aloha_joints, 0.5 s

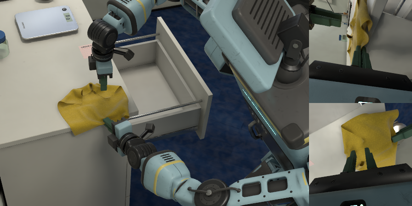R joints -35 102 51 107 92 -78 37, 438 -467 885, 0 -1 -100, 17 98 -1, 24. L joints 84 -18 -98 53 -132 -4 -76, 459 -353 819, 21 -95 -21, -4 20 -98, 2. Torso joints 401. Camera 813 730 2064, -30 -64 -71, -93 37 6
[1.466, -0.310, -1.703, 0.917, -2.312, -0.069, -1.321, 0.02, -0.607, 1.783, 0.891, 1.861, 1.602, -1.353, 0.641, 0.22, 0.401]

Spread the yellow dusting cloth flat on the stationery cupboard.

[1.467, -0.311, -1.708, 0.915, -2.286, -0.072, -1.343, 0.00, -0.709, 1.781, 0.850, 1.902, 1.530, -1.214, 0.697, 0.22, 0.401]
